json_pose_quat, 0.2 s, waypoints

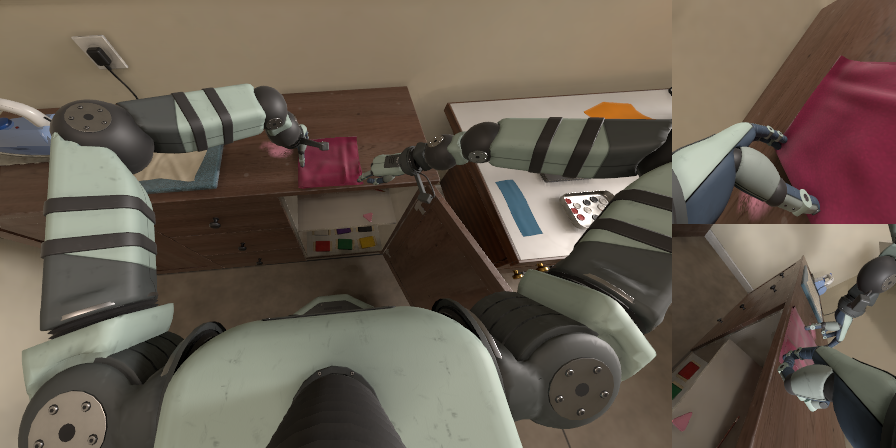R 479 -160 808, 25 -2 -97, 31 95 6, 0, tips 28 66 79, 24 92 102, 5 34 54, -8 32 49. L 597 46 815, 2 0 -100, -100 9 -2, 74, tips 12 4 104, 20 -83 105, 6 -83 105, -8 -34 56. Camera 115 -7 1327, 42 -4 -91, -9 -100 0
{"right": {"position": [0.479, -0.160, 0.808], "rotation": [0.124, 0.160, 0.979, 0.011], "gripper": 0.000, "thumb": [0.028, 0.066, 0.079], "index": [0.024, 0.092, 0.102], "middle": [0.005, 0.034, 0.054], "ring": [-0.008, 0.032, 0.049]}, "left": {"position": [0.597, 0.046, 0.815], "rotation": [0.004, -0.674, 0.739, -0.006], "gripper": 0.074, "thumb": [0.012, 0.004, 0.104], "index": [0.020, -0.083, 0.105], "middle": [0.006, -0.083, 0.105], "ring": [-0.008, -0.034, 0.056]}}

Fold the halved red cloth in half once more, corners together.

{"right": {"position": [0.479, -0.161, 0.814], "rotation": [0.123, 0.158, 0.980, 0.008], "thumb": [0.027, 0.066, 0.081], "index": [0.024, 0.089, 0.103]}, "left": {"position": [0.598, 0.045, 0.822], "gripper": 0.075, "thumb": [0.012, 0.005, 0.105], "middle": [0.005, -0.083, 0.105], "ring": [-0.008, -0.033, 0.055]}}
